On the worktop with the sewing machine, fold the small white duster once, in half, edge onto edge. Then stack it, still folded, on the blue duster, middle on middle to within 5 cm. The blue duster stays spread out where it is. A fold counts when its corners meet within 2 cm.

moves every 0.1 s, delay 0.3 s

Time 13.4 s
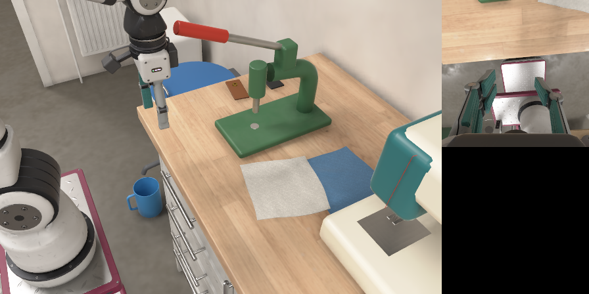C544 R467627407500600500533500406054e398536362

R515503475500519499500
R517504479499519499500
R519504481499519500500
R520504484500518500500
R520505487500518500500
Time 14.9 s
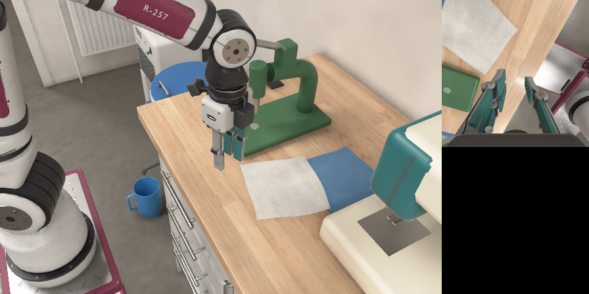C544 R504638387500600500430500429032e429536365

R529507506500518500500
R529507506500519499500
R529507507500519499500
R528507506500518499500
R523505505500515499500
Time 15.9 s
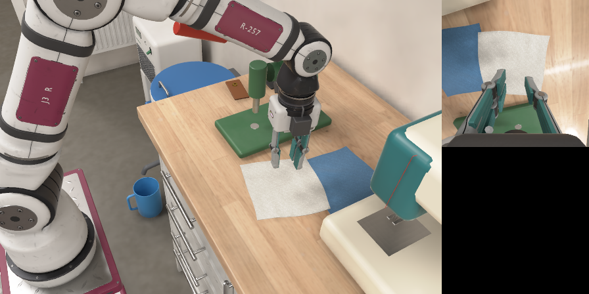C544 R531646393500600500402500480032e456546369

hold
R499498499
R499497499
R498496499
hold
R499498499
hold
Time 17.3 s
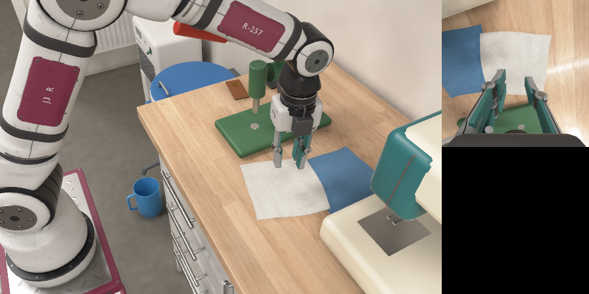C544 R532646393500600499402500481032e457544368

Re506491499
Re505492499
R499498500e504493499
Re503495499
R499497499e502496499
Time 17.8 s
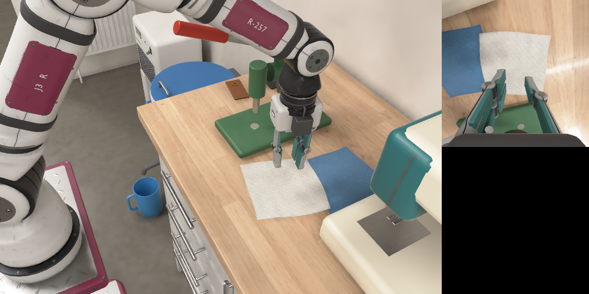C544 R532646393500600500402500481032e461540368

Re501497500
hold
hold
hold
hold
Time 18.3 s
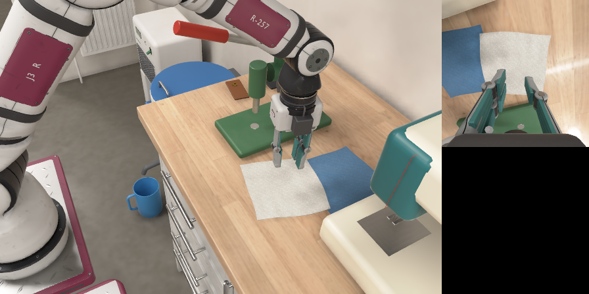C544 R532646393500600500402500481032e461538367

R495508498
R491520497
R489528496
R488529496
R491525497
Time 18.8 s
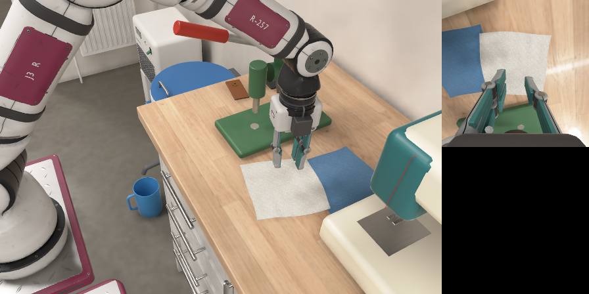C544 R531649393500600500402500482032e462539368

R496518498
R497512498
R495508498
R490504496
R485500493
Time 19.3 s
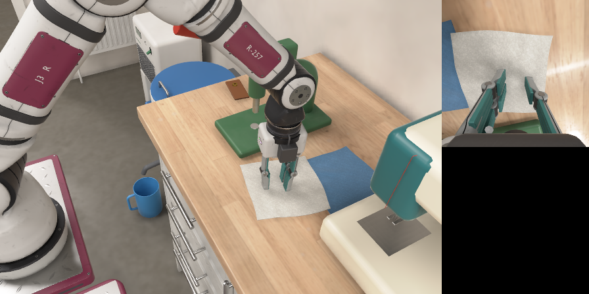C544 R527662391500600500402500481032e466541369

R479500491
R476499490
R476496490
R480491491
R490479495
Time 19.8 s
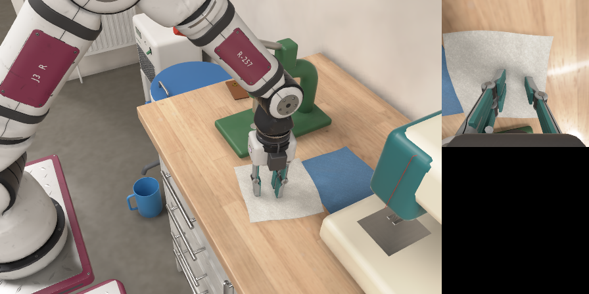C544 R520664388501600500402501481032e462538368

R502469500
R518469505
R530474508e509506497
R537479510e516511499
R537481510
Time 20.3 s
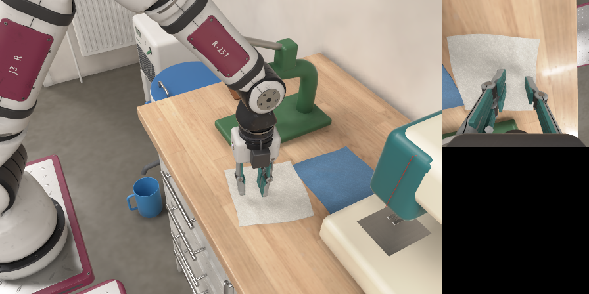C544 R515655386501600500402501481032e455533366

R529486509
R519490505
R510494502
R503497501
hold
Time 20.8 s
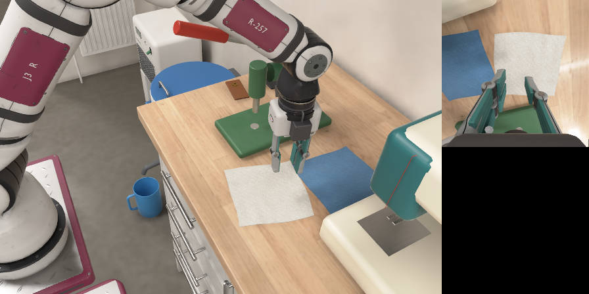C544 R533646391500600499402500481032e462539367

hold
R491505497501501500500
R482513495
R475518494
R470522494
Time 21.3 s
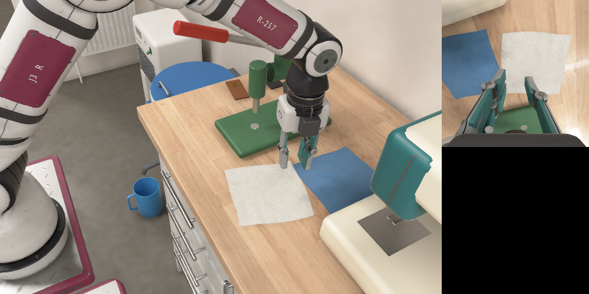C544 R534645391500600500402500482032e463539367

R470523493
R474522494
R483519496
R493516498
R496512498
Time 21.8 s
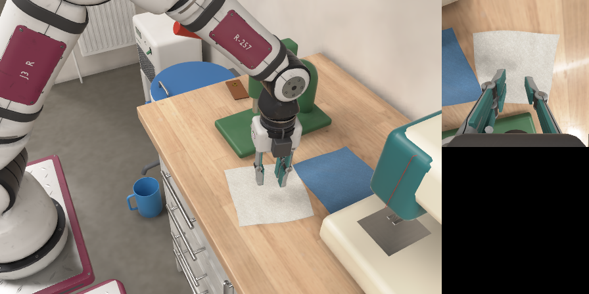C544 R521657388500600500402500482032e459536366

R495507497
R490499496
R486493494
R492480496
R503470500
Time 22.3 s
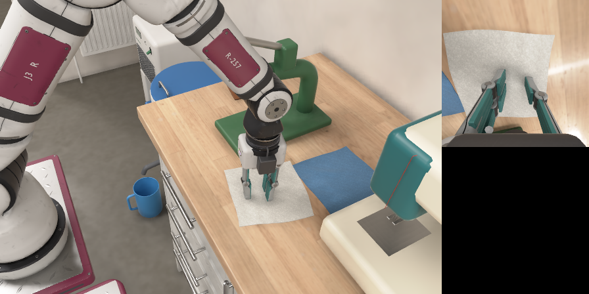C544 R517664387500600500402500482032e460537367

R518469505
R530474508e508505499
R536478509e515510500
R536482509e517512503
R529486509e515511504
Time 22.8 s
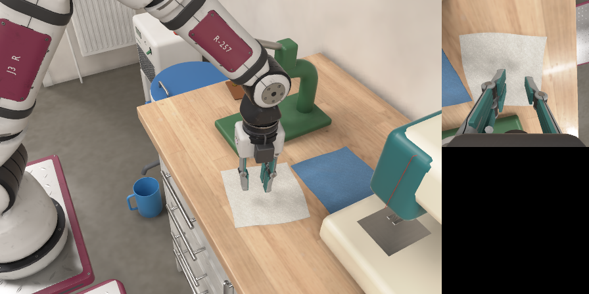C544 R517654387500600500402500482032e455533366

R519490506
R509494502
R503497500
hold
hold
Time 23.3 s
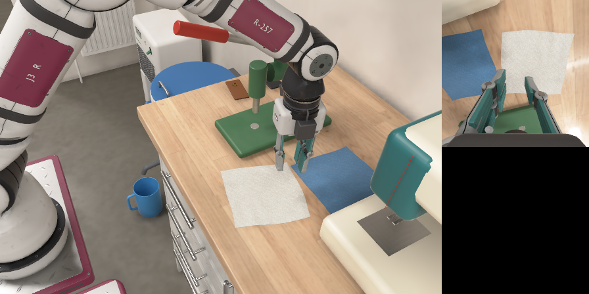C544 R534646391500600500402500482032e463539367

R500508499
R502518498
R504527497
R505529497
R503526497500501500500
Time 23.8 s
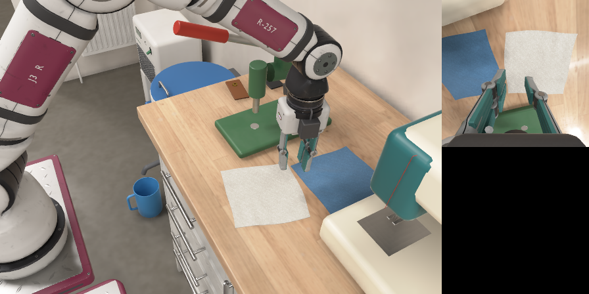C544 R535648391500600500402500482032e465541367

R500519498
R499514499
R499511500
R499505500
hold
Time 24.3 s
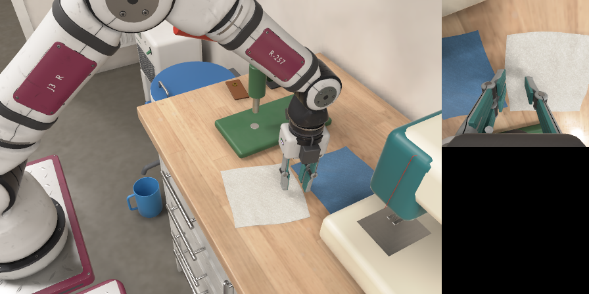C544 R537662390500600500401500483032e471546368

hold
R499500500500500500490
R499500500500500500490
R499500500500500500490
R499500500500500500490
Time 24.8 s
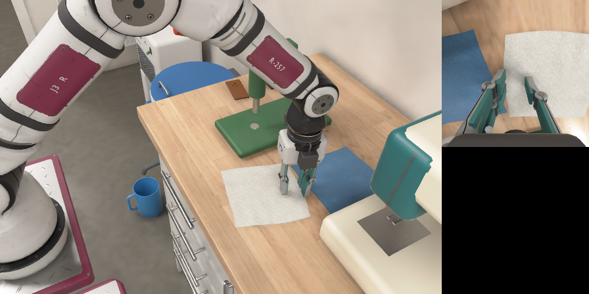C544 R537664390500600500401500483032e472547368

R499500500500500501490
R499499500500500501494
R498499500500500500495
hold
hold
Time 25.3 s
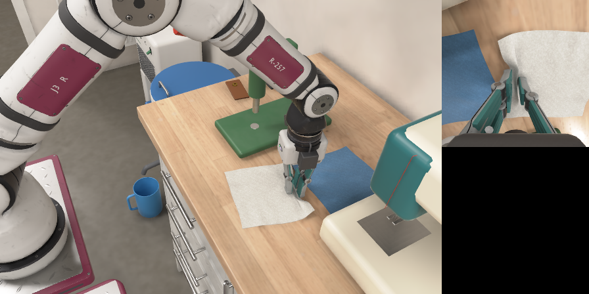C544 R537665390500600500401500483011e472547369

hold
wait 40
R499498499500500499500
R496491499501500495500
R493484499502500490500
R491480498502500487500
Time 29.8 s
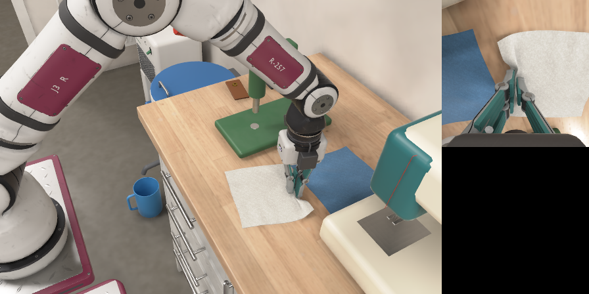C544 R537665390500600500401500483002e472547369

R490480498502500487500
R487482497502500486500
R486484497502500486500
R486486498502500488500
R488488498502500490500
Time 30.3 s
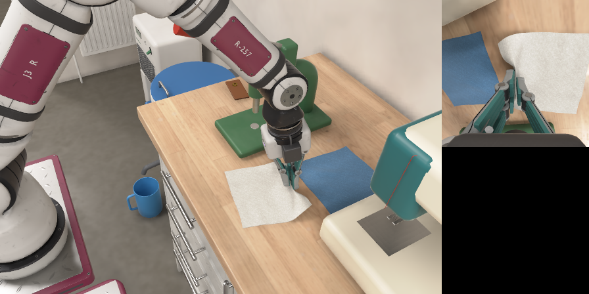C544 R532656389523597504404523484002e458535368

R492492498501500494500
hold
R499499500500500500500
hold
hold
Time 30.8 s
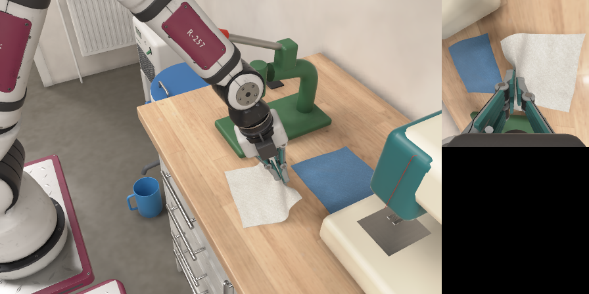C544 R527652388537593506409538484002e448529368

hold
hold
hold
hold
R491499498501499497500
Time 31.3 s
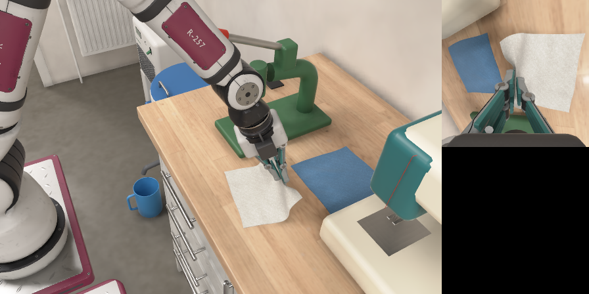C544 R527652389537593506409538484002e448529368

R482501497501499494500
R478501496501499492500
R477501497501499492500
R476501497502499492500
R477502497502498492500
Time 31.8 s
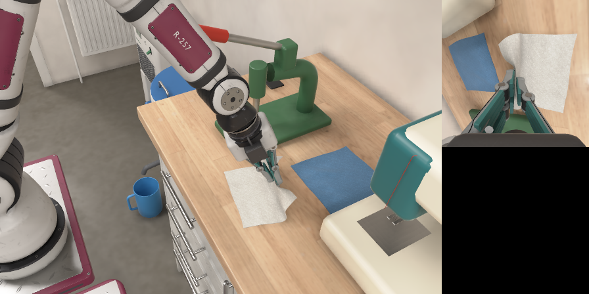C544 R521653388544590508412545484002e443527370

R479505497501498492500
R481507498501499493500e496502517
R489510498e505506516
R496512499500500498500e512508512
R500508499e510506507
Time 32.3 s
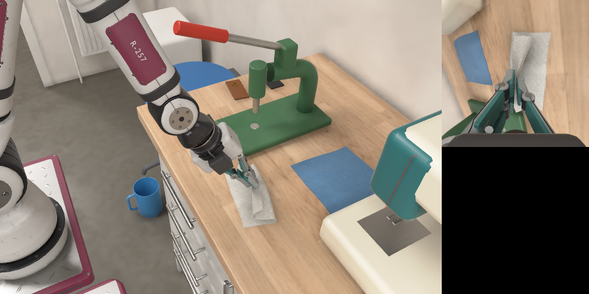C544 R510655386556582512420557483002e437526377

R500502499
hold
hold
hold
R499498500500500500535
hold
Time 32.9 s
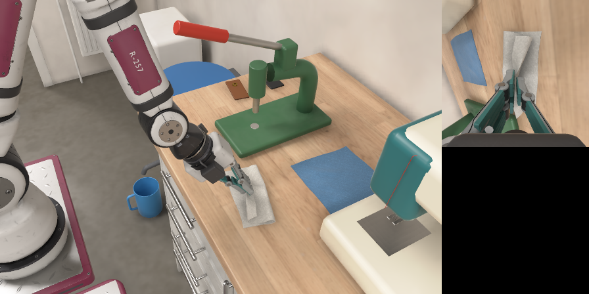C544 R509659386558581512421559483002e440528380

hold
hold
R500499499500500501500
R501501499499500507500
R502502499498500514500
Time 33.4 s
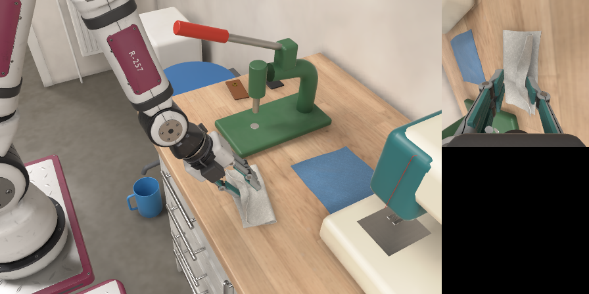C544 R509659386557581512421559483037e440528380

R502501498497500516500
R502500497496500515500
R502500498496500515500
R502502499497500517500
R502503499497500518500
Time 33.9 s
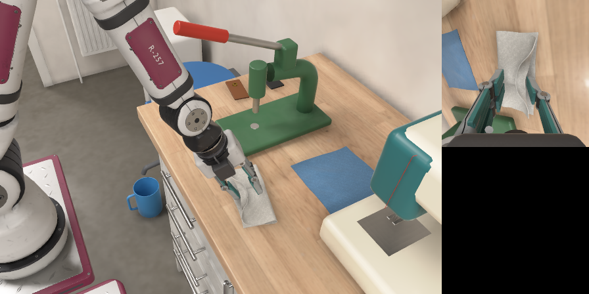C544 R510660386541591509411542481038e442528374

R501503500497500519500
R496502500497499517500
R490502498498499512500
R483501496499500507500e503502495
R477500495e494496496
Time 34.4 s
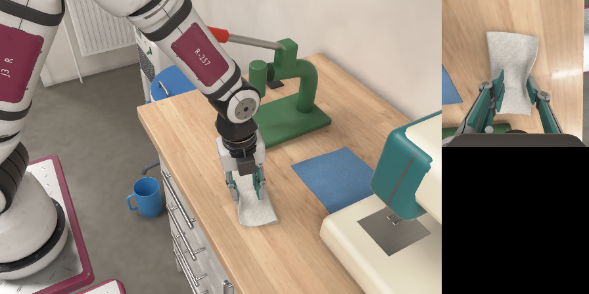C544 R510662385507600501402507479038e455533361

R479493495500500501500e486492497
R487480497e480489497
R501471501e482490497
R517469505e493496498
R531474509e507503500
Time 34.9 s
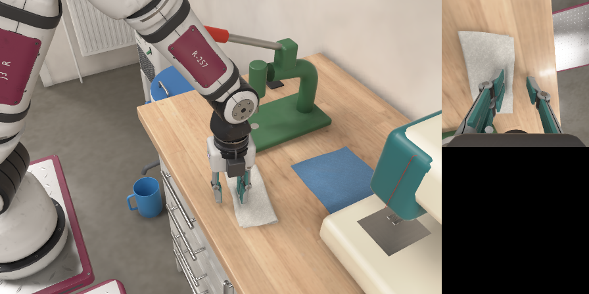C544 R502660383500600500402500479038e451530359

R539482511e518510503
R538488512e522513504
R531491509e518512503
R519493505e511507502
Re505503501
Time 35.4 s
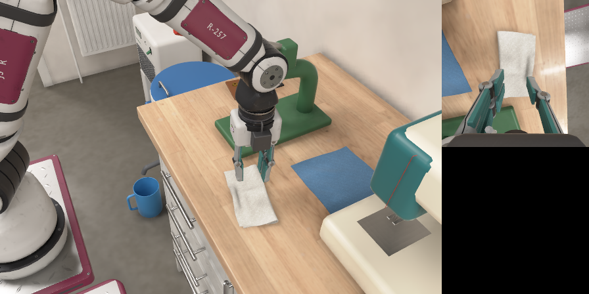C544 R516648388500600500402500479038e452531359

R501498500
hold
hold
R498507498500501500490
R497517495
R497525493500502500500
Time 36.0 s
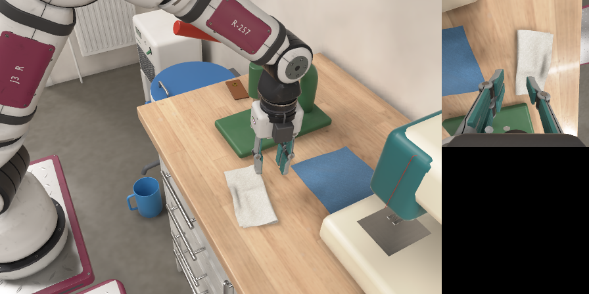C544 R523647390500600500402500479038e457534360

R497527492
R498524495
R498517497500501499500
R499512499
R499510499
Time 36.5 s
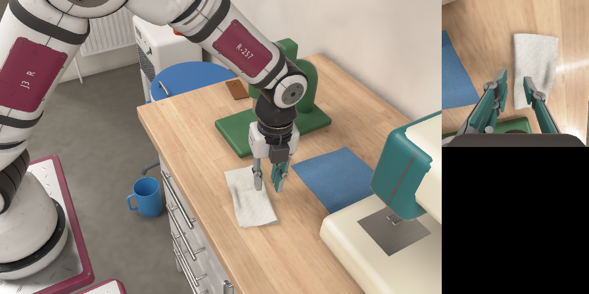C544 R522658387499600500402499481028e462537361

hold
R499500500
hold
hold
R499499500500500500472
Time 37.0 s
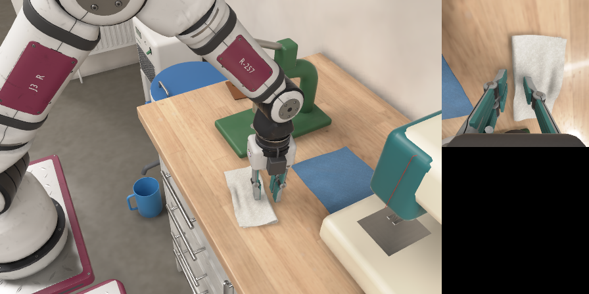C544 R522664386500600500402500482028e465540361

hold
hold
hold
hold
hold
R500497500
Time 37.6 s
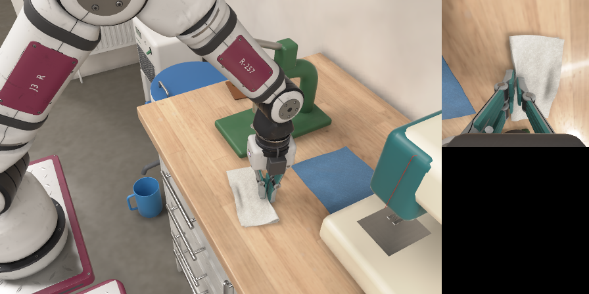C544 R522665386500600500402500482002e465540362

R503490500
R507483501
R508481501
R506484501e498498496
R503489501
hold
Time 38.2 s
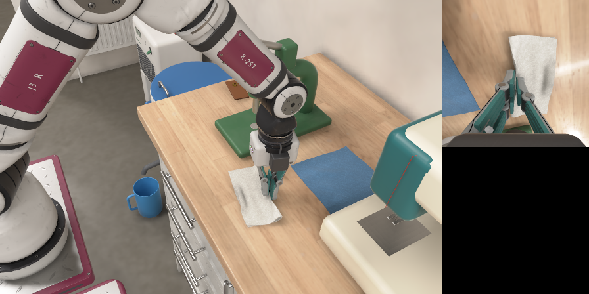C544 R524660387500600500402500482002e464539361

hold
hold
hold
R511498502500498500500
R524498506500496500500
R532498509500494500500
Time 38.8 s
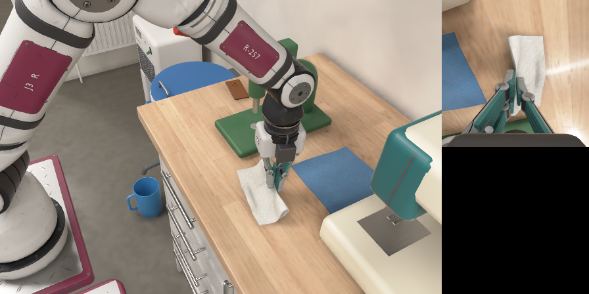C544 R525657387500600500402500482002e463539360

R536498510500493500500
R538498511500494500500
R539498511500494499500
R539497511500493499500e522527503
R538498510500493499500
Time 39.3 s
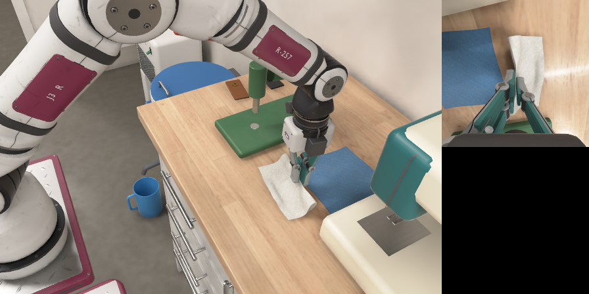C544 R543657392499600500404499472002e474549363

R536500510500494499500
R534501511500495499500
R529505510500496499500
R524509508
R517511507501499499500
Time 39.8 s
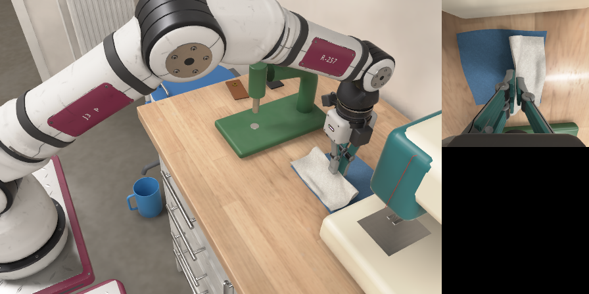C544 R563657398499600500408499461002e487566367

R512509505
R506504503
hold
hold
hold
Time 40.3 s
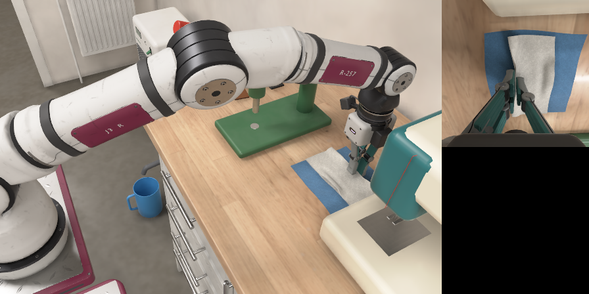C544 R572662401500600500409500459002e493578371

hold
R499498500500500500528
hold
hold
hold
hold
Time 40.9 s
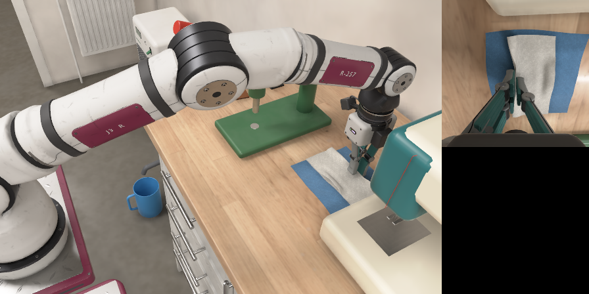C544 R572662401500600500409500459010e492578371

hold
R500493499
R500483500
R498472499
R495465498
R490461495
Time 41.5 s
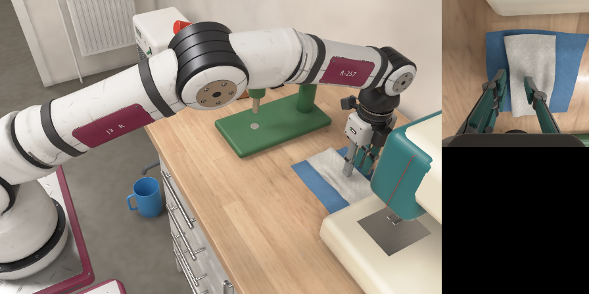C544 R572660401500600500409500459030e492577371

R485461494
R485465494
R488473495
R492484496e496490494
R496493498
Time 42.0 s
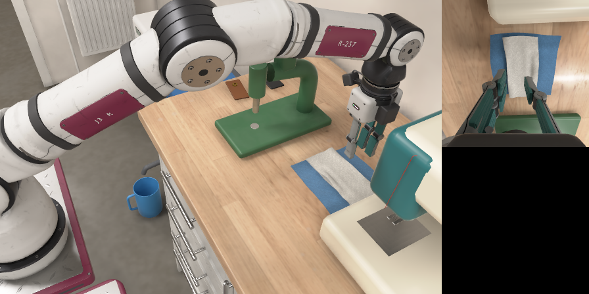C544 R568642399501600500409501459030e485564369

hold
R499498500
hold
hold
hold
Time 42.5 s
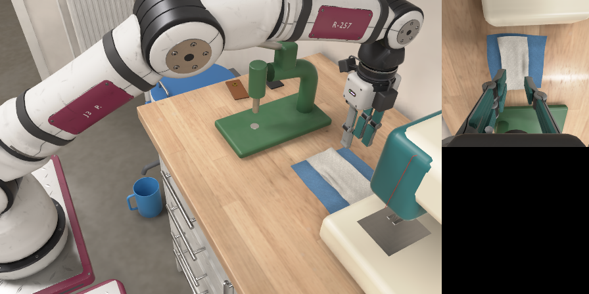C544 R565637398500600500409500459030e484561367

hold
hold
hold
hold
hold
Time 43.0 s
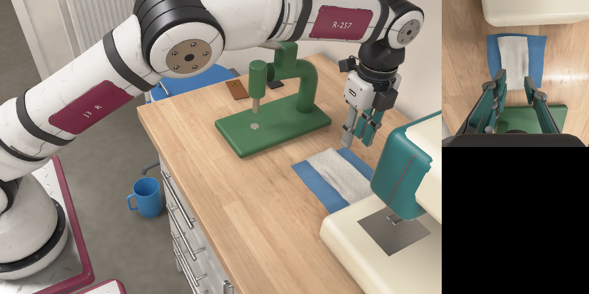C544 R565637398500600500409500459030e484562367

hold
hold
hold
hold
hold
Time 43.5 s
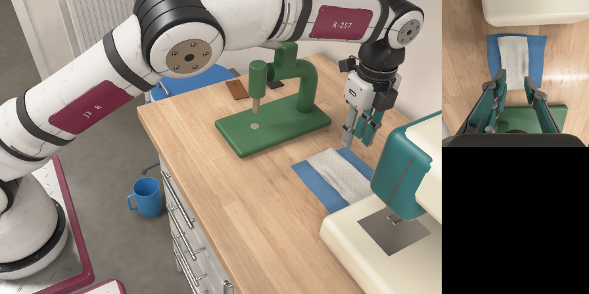C544 R565637398500600500409500459030e484562367

done
